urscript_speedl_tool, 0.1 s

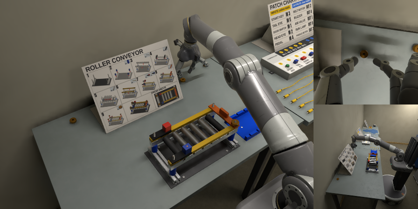R 140 770 1093, -5 99 14, 80 -4 60, 42, tips 0 -34 176, 30 123 158, 0 31 178, -30 125 157. Base. Camera 1635, -1 67 74, 100 1 0

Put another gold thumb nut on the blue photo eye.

speedl(in_tool([0.021, -0.007, 0.054, 0.04, -0.04, 0.00]), a=5)
rq_move(185)
set_thumb([0.000, 0.000, 0.000])
set_index([0.000, 0.000, 0.000])
set_middle([0.000, 0.000, 0.000])
set_ring([0.000, 0.000, 0.000])
set_base([0.000, 0.000, 0.00])
